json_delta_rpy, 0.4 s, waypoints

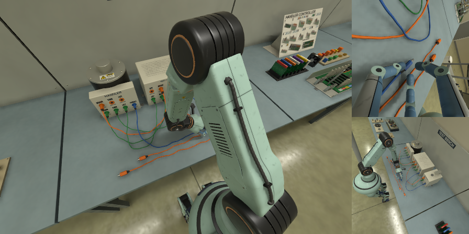R 336 -114 35, 2 -75 -66, -86 -36 37, 25, tips 0 -20 147, 17 10 146, -18 10 146. Base. Head -22 55. Camera 39 184 669, 53 -22 -82, -38 -93 0

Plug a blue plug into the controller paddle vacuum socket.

{"arm": {"position": {"x": 2.9, "y": -13.1, "z": -12.7}, "rotation": {"roll": 2.5, "pitch": 0.3, "yaw": -1.1}, "thumb": {"thumb_x": 0.0, "thumb_y": -0.2, "thumb_z": 0.1}, "index": {"index_x": 0.3, "index_y": 0.1, "index_z": 0.1}, "middle": {"middle_x": -0.3, "middle_y": 0.1, "middle_z": 0.1}}, "base": {"forward": 0.0, "left": -0.1, "turn_left": 0.0}}
